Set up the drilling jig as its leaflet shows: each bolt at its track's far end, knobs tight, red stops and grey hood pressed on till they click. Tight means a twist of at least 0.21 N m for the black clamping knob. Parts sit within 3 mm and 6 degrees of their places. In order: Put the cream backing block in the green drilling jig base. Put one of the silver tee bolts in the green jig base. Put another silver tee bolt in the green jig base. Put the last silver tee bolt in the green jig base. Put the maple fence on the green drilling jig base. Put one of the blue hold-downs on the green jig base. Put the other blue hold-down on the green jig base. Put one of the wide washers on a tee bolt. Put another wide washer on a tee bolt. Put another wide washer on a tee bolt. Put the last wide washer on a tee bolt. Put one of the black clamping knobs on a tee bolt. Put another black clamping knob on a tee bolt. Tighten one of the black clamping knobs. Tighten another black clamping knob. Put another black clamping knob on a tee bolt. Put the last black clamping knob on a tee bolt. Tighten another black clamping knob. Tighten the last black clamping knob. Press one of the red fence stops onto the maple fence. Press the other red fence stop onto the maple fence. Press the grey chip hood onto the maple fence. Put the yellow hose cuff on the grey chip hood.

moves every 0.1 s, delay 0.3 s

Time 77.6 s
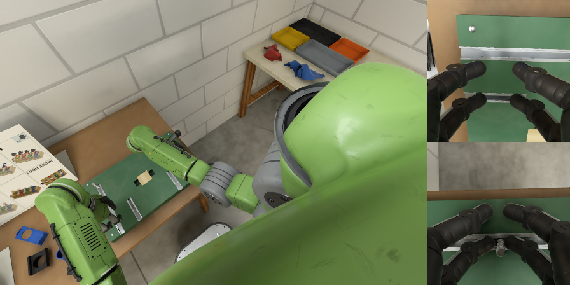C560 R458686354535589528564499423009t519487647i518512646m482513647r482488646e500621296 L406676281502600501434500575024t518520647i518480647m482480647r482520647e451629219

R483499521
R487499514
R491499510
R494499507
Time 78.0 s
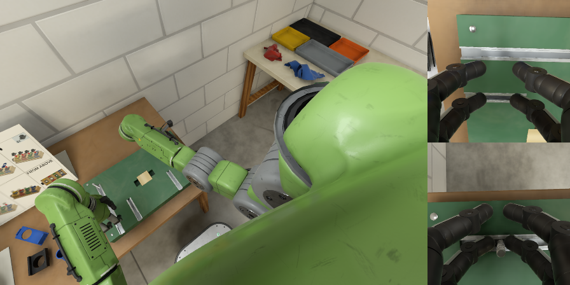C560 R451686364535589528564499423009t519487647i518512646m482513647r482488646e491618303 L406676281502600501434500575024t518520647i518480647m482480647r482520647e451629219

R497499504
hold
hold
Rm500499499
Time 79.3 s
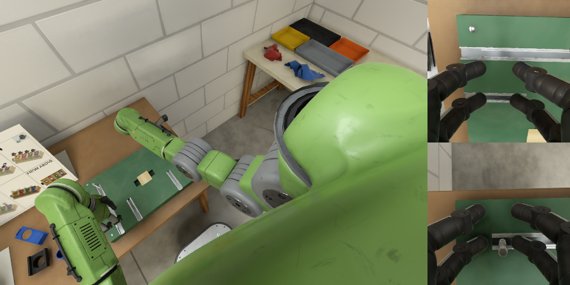C560 R445685369534589529564500423024t519480647i518520646m482520646r482480646e486615307 L406676281502600501436500577023t518520647i518480647m482481647r482520647e451629219

R513471475497478502500t500503499i500497499m500497499r500503499 L505498498499541505500t500501500
R517481464495469503500t500499501i500501501m500501501r500499501 L504498499500541505500m500499500
R520486457494464503500 L504498499500541505500
R519487457493463502500e548501466 L504498499501541505500
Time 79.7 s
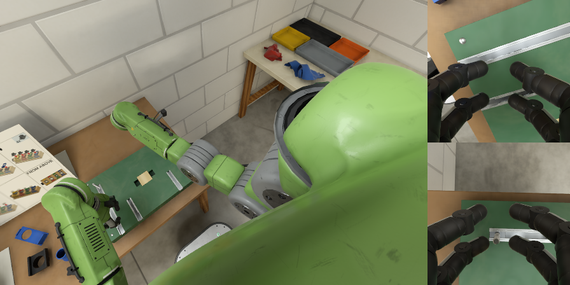C560 R447672366529591531573500431020t519482646i518518646m482518646r482482646e495615300 L407676281496600499479500598020t518518647i518482647m482482647r482518646e453628216

R518488458492463501500 L504499499502542504500
R517488460492464500500 L503500499503542504500
R515489465493468500500 L502500499504541504500
R512490471494473499500e524501485 L502499499504541503500
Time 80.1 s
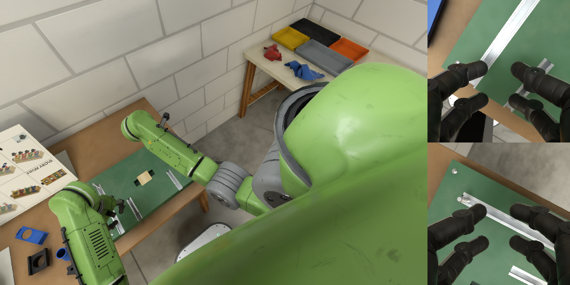C559 R452667352510594534595500470021t519481647i518519647m482519647r482481647e511617289 L408676282490600503532500595021t518519647i518481647m482482647r482519646e454627213

R509493478496480499500e515504491 L503499499503536502500
R506496485497487499500 L502499499503528502500
R504498493498494499500 L501498500503519501500
L501499499502512500500
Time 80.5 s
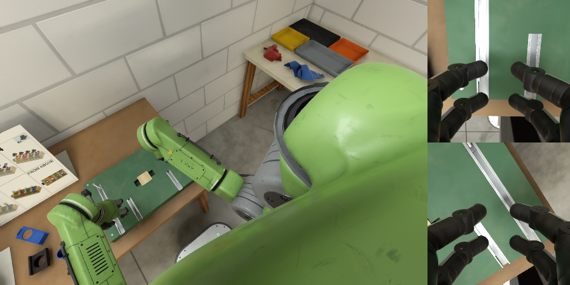C559 R457663337495596526599500516022t519481647i518519647m482519647r482481647e525616280 L410676282491599514580499559021t518519647i518481647m482482647r482519646e458626208

L500499500501506500500
R500500499
hold
L501500499
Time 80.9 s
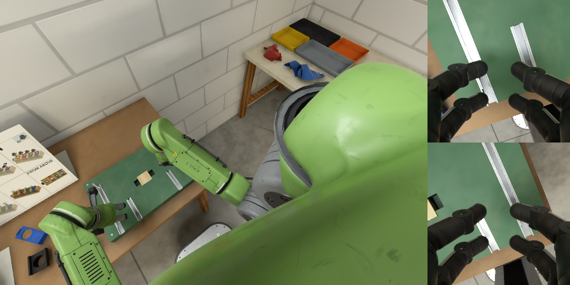C559 R459661334494597523596500528022t519481647i518519647m482519647r482481647e528616279 L411675282494598520595499532021t518519647i518481647m482482647r482519646e460625206

hold
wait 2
B500503500
B500507500
B499511500
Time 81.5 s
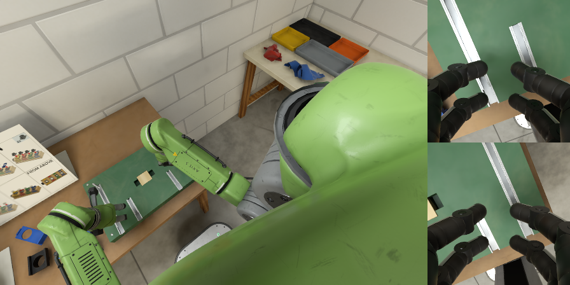C559 R459661333494597523596500528022t519481647i518519647m482519647r482481647e528616279 L411675282494598520595499530021t518519647i518481647m482482647r482519646e460625206

L499500498500500500500 B499515500
B499519500
B499522500
B498525500
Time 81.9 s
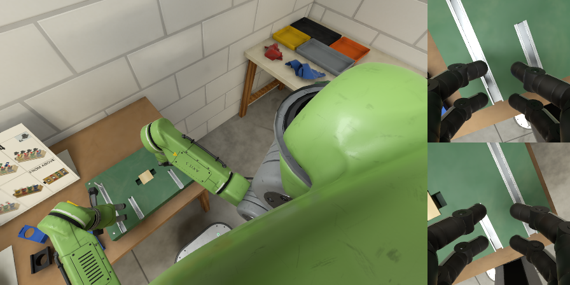C560 R458662333494597523596500528022t519481647i518519647m482519647r482481647e528616278 L411675281494598520595499530021t518519647i518481647m482482647r482519646e460625206

B498529501
B498533501
B499536500
B498539500
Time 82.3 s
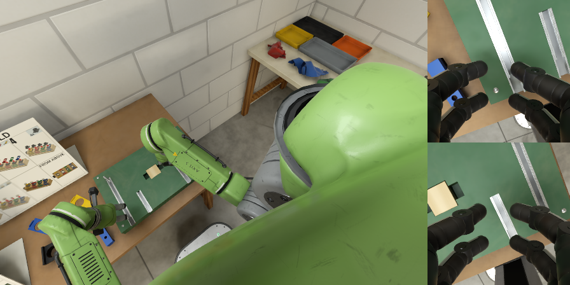C560 R459661333494597523596500528022t519481647i518519647m482519647r482481647e529616280 L411675282494598520595499530021t518519647i518481647m482482647r482519646e461625207

B498543500
B497546501
B497549501
B497551500
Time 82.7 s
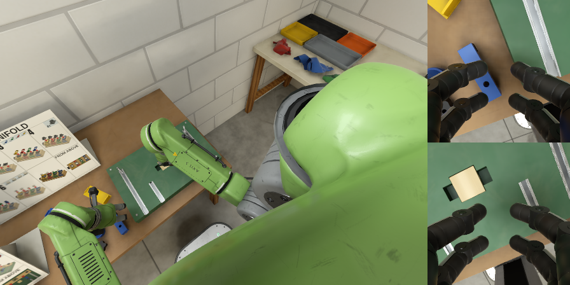C560 R459662333494597523596500528022t519481647i518519647m482519647r482481647e527616278 L411675281494598520595500530021t518519647i518481647m482482647r482519646e459625206

B497554500
B497556500
B497558501
B497560501
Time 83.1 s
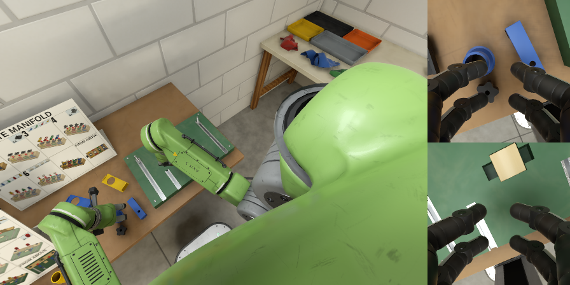C560 R459661333494597523596500528022t519481647i518519647m482519647r482481647e527616279 L411675282494598520595499530021t518519647i518481647m482482647r482519646e459625206

B497562501
B496564500
B496566500
B496567501
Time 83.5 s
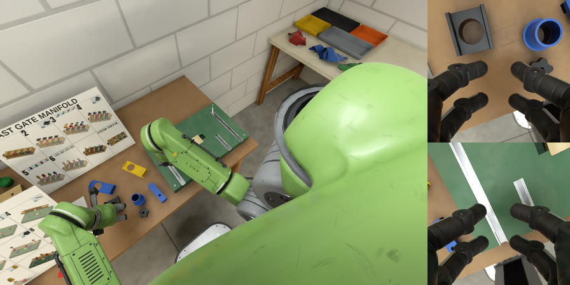C560 R459661333494597523596500528022t519481647i518519647m482519647r482481647e527616278 L411675282494598520595499530021t518519647i518481647m482482647r482519646e460625206

B497568501
B496569501
B496570500
B496570500
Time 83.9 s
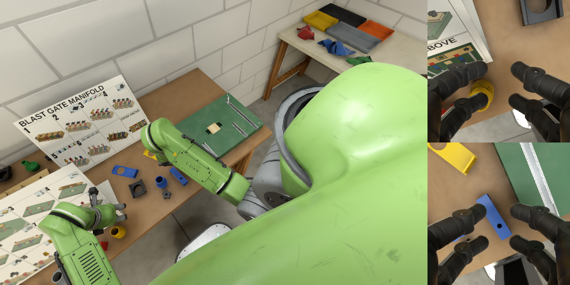C559 R459661333494597523596500528022t519481647i518519647m482519647r482481647e527616279 L411675282494598520595499530021t518519647i518481647m482482647r482519646e460625206

B497570500
B496570501
B496570501
B496570501
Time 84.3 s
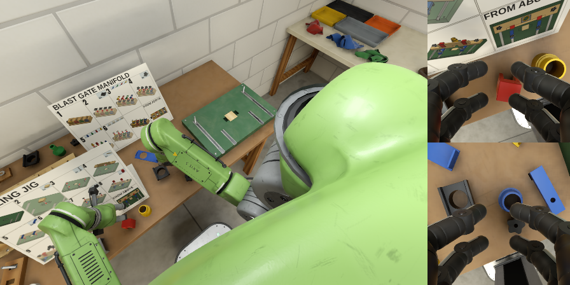C559 R459661333494597523596500528022t519481647i518519647m482519647r482481647e528616279 L411675282494598520595499530021t518519647i518481647m482482647r482519646e460625206

B496570501
B496568501
B497567500
B497566500
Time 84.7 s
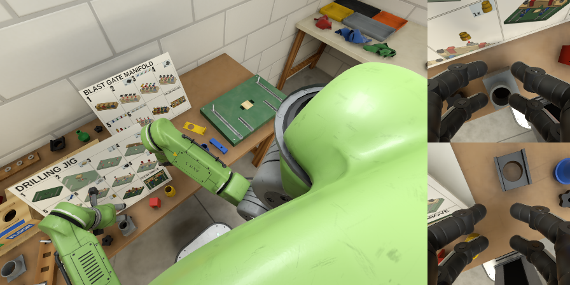C559 R459661333494597523596500528022t519481647i518519647m482519647r482481647e528616279 L411675282494598520595499530021t518519647i518481647m482482647r482519646e460625206

B496565500
B496563501
B497561501
B497559501
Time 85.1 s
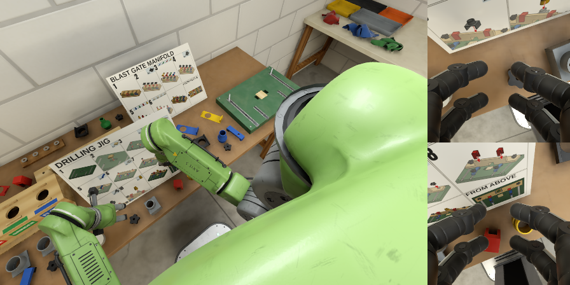C559 R459661333494597523596500528022t519481647i518519647m482519647r482481647e530616281 L411675282494598520595499530021t518519647i518481647m482482647r482519646e462625209

B497557500
B497555500
B497552500
B497549501
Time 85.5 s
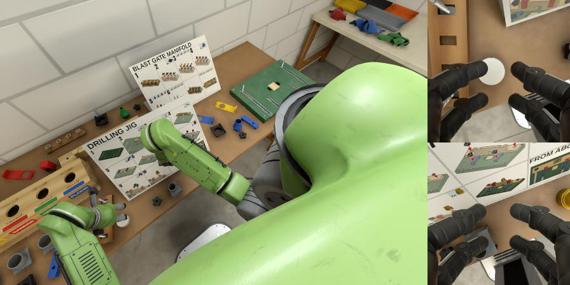C559 R459661333494597523596500528022t519481647i518519647m482519647r482481647e528616279 L411675282494598520595499530021t518519647i518481647m482482647r482519646e460625207

B497547501
B498544500
B498541500
B498537500
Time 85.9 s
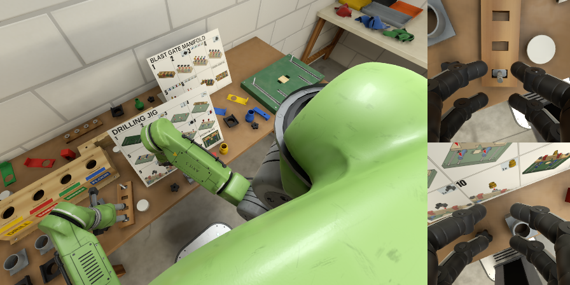C559 R459661333494597523596499528022t519481647i518519647m482519647r482481647e530616281 L411675282494598520595499530021t518519647i518481647m482482647r482519646e462625208

B498534501
B498531500
B498527500
B499523500
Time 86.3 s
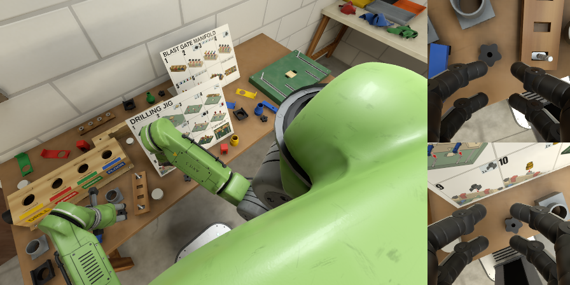C559 R459661334494597523596499528022t519481647i518519647m482519647r482481647e528616279 L411675282495598520595499530021t518519647i518481647m482482647r482519646e460625207

B499520501
B499516500
B499512500
B500508500
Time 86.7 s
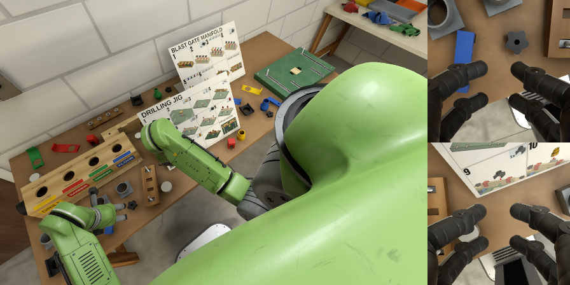C559 R459661334494597523596499528022t519481647i518519647m482519647r482481647e529616280 L411675282494598520595499530021t518519647i518481647m482482647r482519646e461625208

B500504500
hold
hold
hold
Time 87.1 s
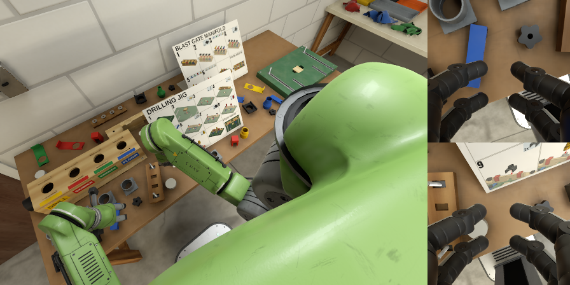C559 R459661334494597523596499528022t519481647i518519647m482519647r482481647e528616279 L411675282495598520595499530021t518519647i518481647m482482647r482519646e460625207

hold
hold
hold
R509500509495500499500e495502504 L509499507502500501500e500499500
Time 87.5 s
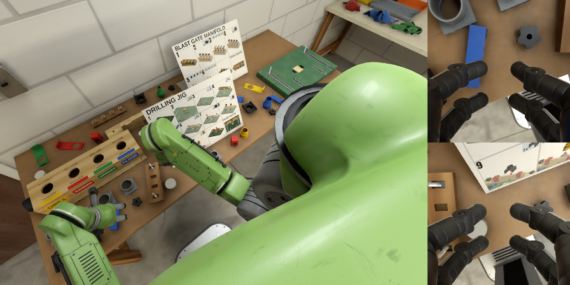C560 R459661333494597523596500528022t519481647i518519647m482519647r482481647e527616278 L411675282494598520595499530021t518519647i518481647m482482647r482519646e459625206

R519501519490500497500e490500509 L520499516504500501500e499502493
R524502525488500497500 L529500525507500502500
R523501524488500497500 L534501530509500502500
R518501519491500497500e490497516 L536501533509500502500e497503494
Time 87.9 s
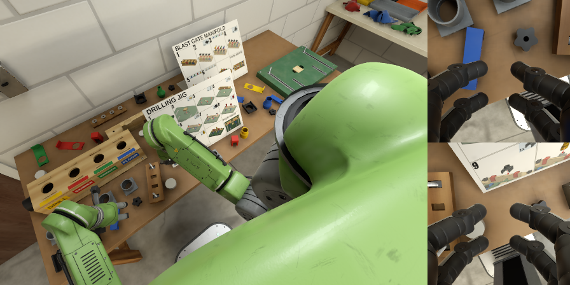C559 R461661336495598518596500528022t519481647i518519647m482519647r482481647e527616280 L414675284494597521595500530021t518519647i518481647m482482647r482519646e460625206

R513501513494500498500 L535500534509500502500
R506500506497500499500 L531501529508500502500
L526502522507500501500
L517505514505500501500
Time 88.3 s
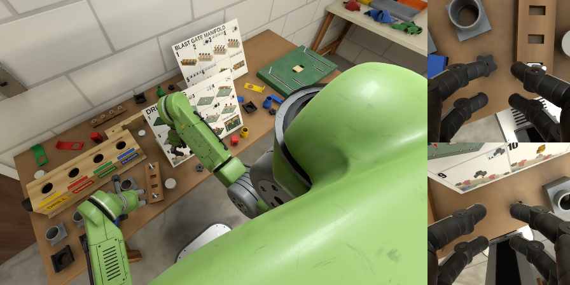C560 R469662344499600503596500528022t519481647i518519647m482519647r482481647e522614285 L427675297490594532595500530021t518519647i518481647m482482647r482519646e457626203

R501499498 L509508507503500500500
L504506503502500500500
L502503500
hold
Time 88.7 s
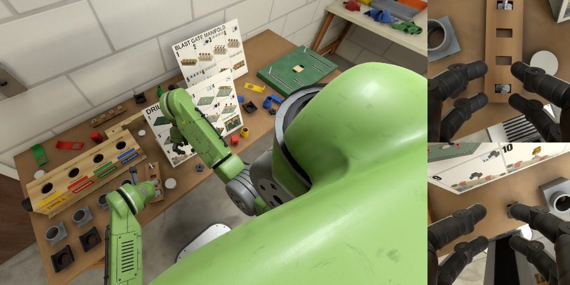C560 R470662346500600501596500528022t519481647i518519647m482519647r482481647e521614287 L436677307488591539595500531021t518519647i518481647m482482647r482519646e454629204

hold
hold
L502508499
L503517499
L503520500
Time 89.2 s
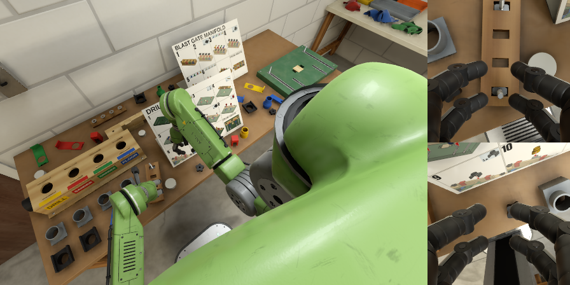C560 R470662346500600501596500528022t519481647i518519647m482519647r482481647e521614287 L437678307488591540595499531021t518519647i518481647m482482647r482519646e454629204

L502517500
L501513499
L501509500
hold
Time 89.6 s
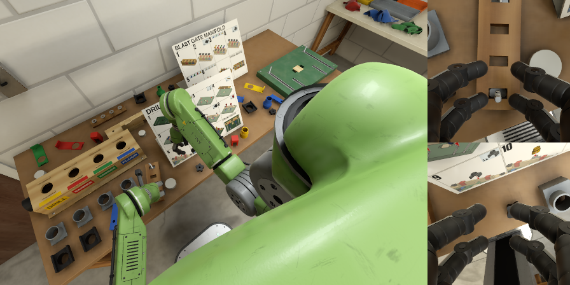C560 R470662346500600501596500528022t519481647i518519647m482519647r482481647e521614287 L437686307488591540595499531021t518519647i518481647m482482647r482519646e454631204

hold
hold
hold
L500499499t500497500i500503500m500503500r500497500
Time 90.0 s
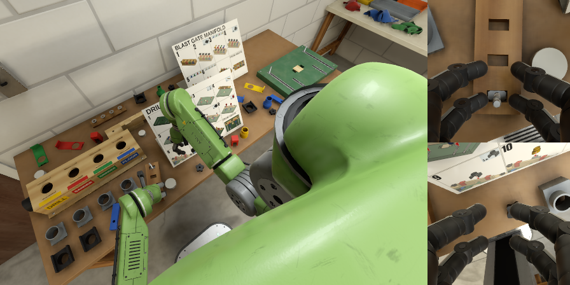C560 R470662346500600501596500528022t519481647i518519647m482519647r482481647e521614287 L438688307488591540595499531021t518519647i518481647m482482647r482519646e454631204

Lt500495500i500505500m500506500r500495500
L500500499t500495500i500505500
L500500499t500495500i500505500m500506500r500495500
Lt500495500i500505500m500506500r500495500
Lt500495500i500505500m500506500r500495500
Lt500495500i500505500m500506500r500495500
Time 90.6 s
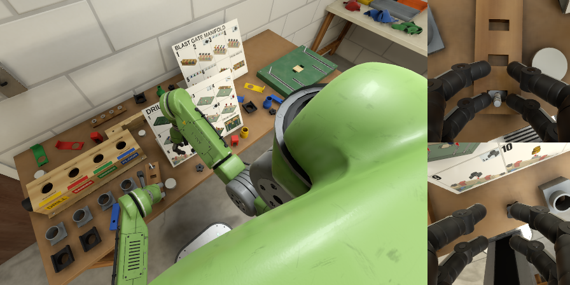C560 R470662346500600501596500528022t519481647i518519647m482519647r482481647e521614287 L437688307488591540595499531013t518514647i518485647m482486647r482515647e454631204

Lt500495500i500505500m500501499r500499500
Lt500498500i500503500m500504499r500498499
Lt500498498i500505497m500509496r500493497
Lt500494496i500510495m500514494r500488495
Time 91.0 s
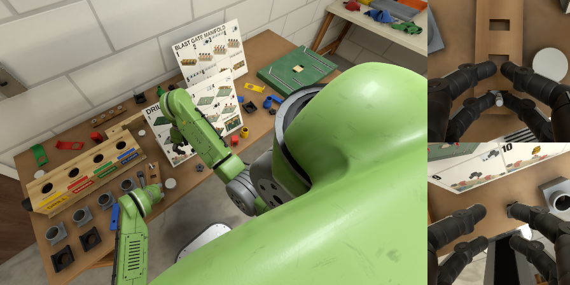C560 R470662346500600501596500528022t519481647i518519647m482519647r482481647e521614287 L437688307488591540595499531001t518508647i518491647m482490648r482511647e454631204

Lt500492495i500512493m500516492r500485493
hold
L501498499t500493497i500511495m500515493
L501494499
